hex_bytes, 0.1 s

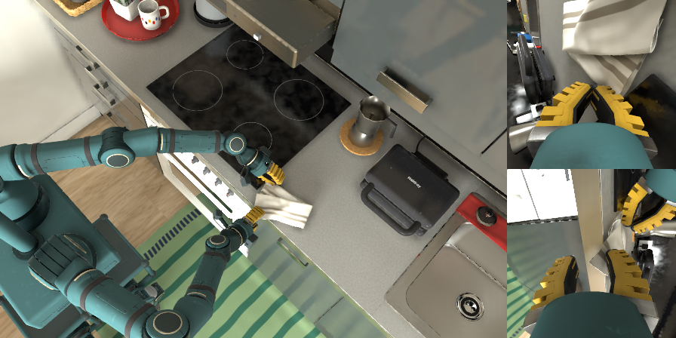R 51 1336 494, 56 49 67, 31 -87 38, 42. L 120 1302 616, 73 59 -34, -53 81 25, 0. Camera 2226, 3 89 45, 100 -3 0

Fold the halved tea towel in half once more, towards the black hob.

80982F8137398037E88AE800800800800800800FFF
